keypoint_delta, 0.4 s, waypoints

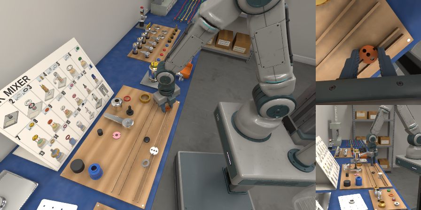R 97 624 538, 14 99 9, 82 -17 54, 32. Camera 641, 6 75 66, 100 -9 0

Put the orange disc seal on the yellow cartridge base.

R498476506507499503495501495
